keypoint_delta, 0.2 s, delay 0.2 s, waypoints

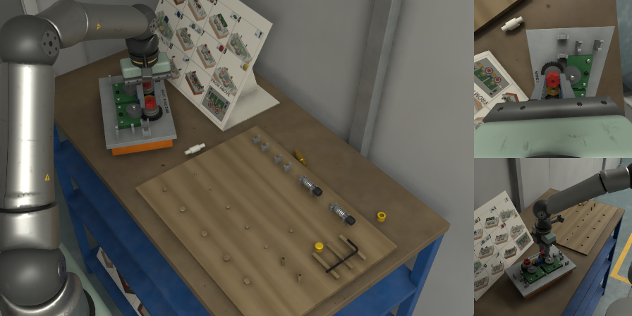R -212 945 1148, 0 100 0, -96 0 -28, 27. Base. Camera 1040, 0 71 71, 100 0 0

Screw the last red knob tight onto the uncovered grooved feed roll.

R500498502490501489508501509 B500501500
